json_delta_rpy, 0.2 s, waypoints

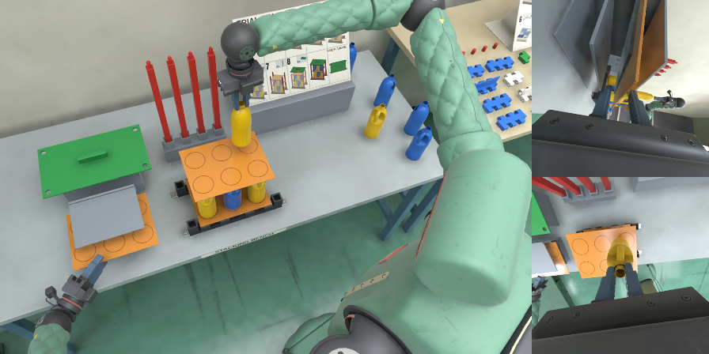R 707 -110 1147, 0 0 -100, -31 -95 0, 19. L 763 412 813, 35 -94 0, 0 0 100, 30. Base. Camera 149 414 1997, 34 -40 -85, -71 -70 4

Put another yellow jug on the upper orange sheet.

{"right": {"position": {"x": 24.9, "y": 45.5, "z": -10.4}, "rotation": {"roll": 0.2, "pitch": -0.3, "yaw": 6.5}, "grip": 0.00}, "left": {"position": {"x": 0.2, "y": 0.6, "z": -0.5}, "rotation": {"roll": 0.0, "pitch": 0.0, "yaw": 0.1}}, "base": {"forward": 0.0, "left": -0.1, "turn_left": -0.1}}
